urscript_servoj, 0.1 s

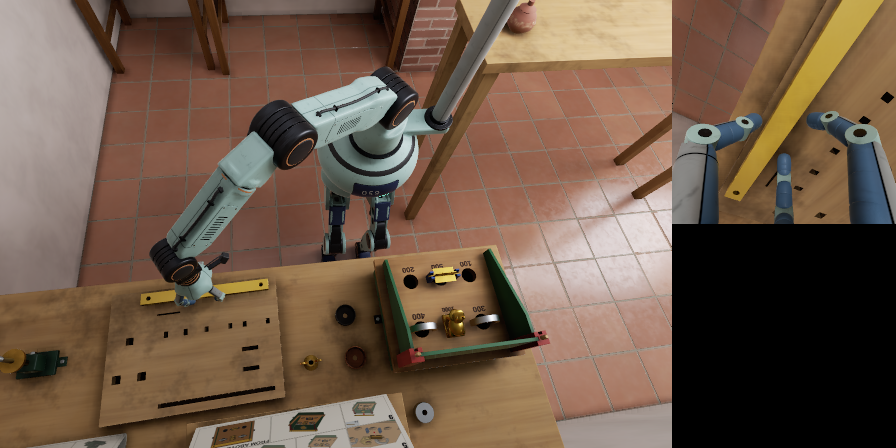R joints 54 59 65 7 53 -60, 361 -525 862, 1 1 -100, 100 3 1, 59, tips 0 -37 146, 33 19 147, -32 19 147. Torso joints 302. Base. Camera 664 -277 1870, -42 12 -90, 13 99 7
servoj([0.9496, 1.0218, 1.1396, 0.1170, 0.9248, -1.0436])
rq_move(150)
set_thumb([0.000, -0.037, 0.146])
set_index([0.033, 0.019, 0.147])
set_middle([-0.032, 0.019, 0.147])
set_torso([0.302])
set_base([0.000, 0.000, 0.0000])

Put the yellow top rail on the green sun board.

servoj([0.9492, 1.0465, 1.1264, 0.1210, 0.9186, -1.0395])
rq_move(186)
set_thumb([0.000, -0.025, 0.146])
set_index([0.022, 0.013, 0.147])
set_middle([-0.023, 0.013, 0.147])
